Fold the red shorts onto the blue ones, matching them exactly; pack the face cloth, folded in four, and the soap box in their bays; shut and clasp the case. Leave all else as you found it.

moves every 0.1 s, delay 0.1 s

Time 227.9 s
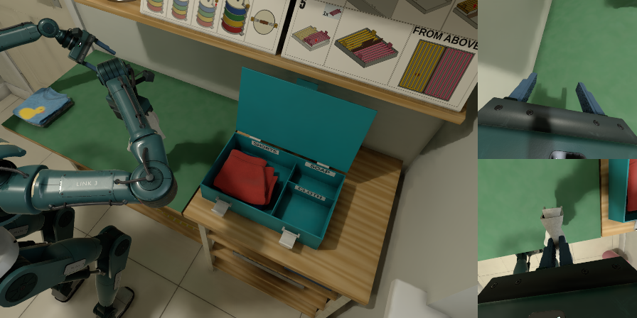C554 R431679406505599509590499456008e460643335 L379695500572569502461544419077e277656457

B501486499
B501484499
B501481500
B501478500
B502476499
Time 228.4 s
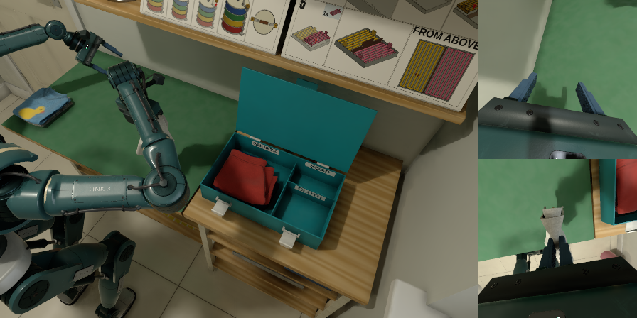C554 R439679402505599509590499456008e468643331 L388695496572569502460543419077e286656453

B502473499
B502471499
B502469499
B503467499
B503465499
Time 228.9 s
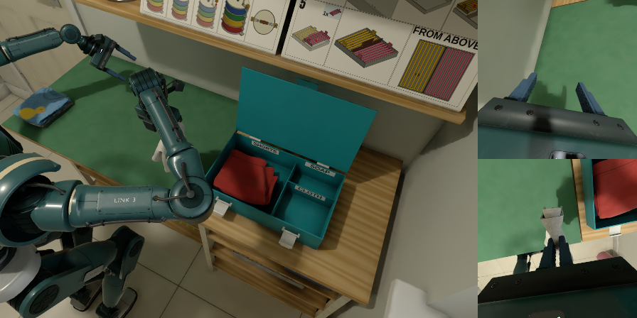C554 R454679396505599509589499455008e483643325 L403695490572569501460544419077e301656448

R501500500 B503463499
B502462499
B502461499
B503461499
B503460499
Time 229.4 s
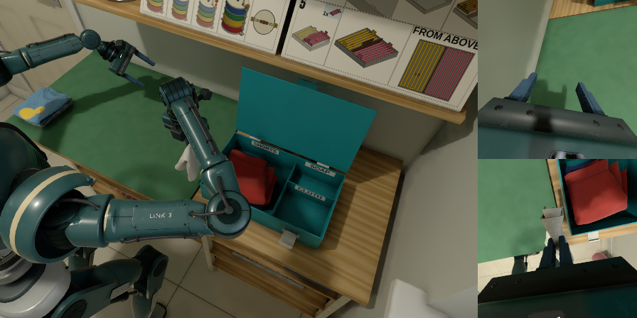C554 R473679387505599509589499455008e501643316 L423695482572569501460544419077e320656440

B503460499
B503460499
B503460499
B503460499
B503460499
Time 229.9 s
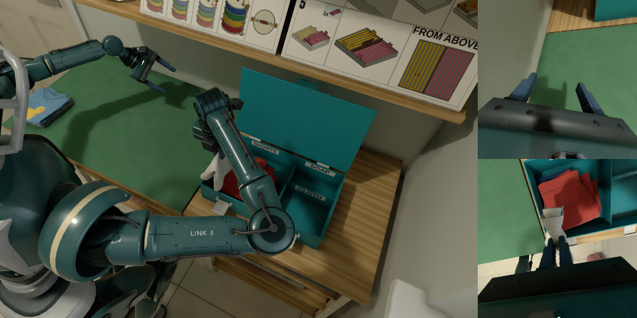C554 R491679380505599509589499455008e517643309 L441695474572569501460543420077e336656434

B503461499
B503462499
B502464499
B502466499
B502468499
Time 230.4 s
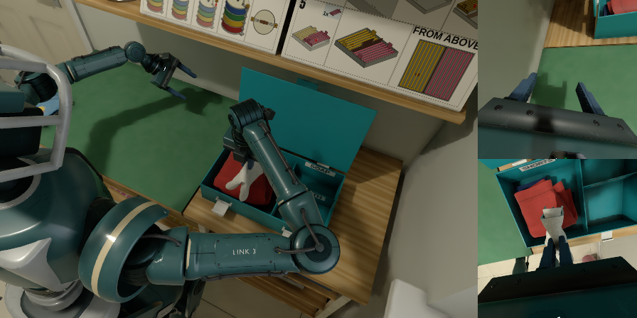C554 R512679371505599509589499454008e539643299 L462695466572569501459543420077e359656424

B502469499
B502471500
B502474500
B502476499
B502479499
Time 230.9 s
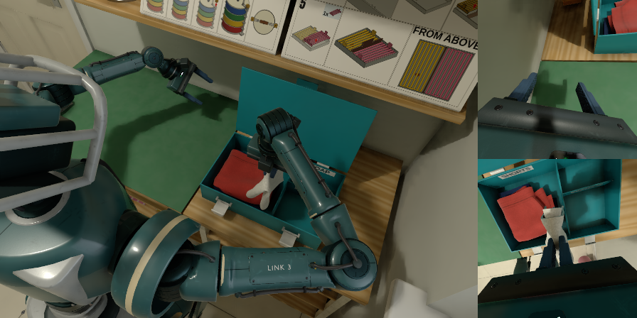C554 R526679365505599509589499454008e553643293 L476695460572569500459543420077e373656419

B501482499
B501485500
B501487500
B501490500
B500494500
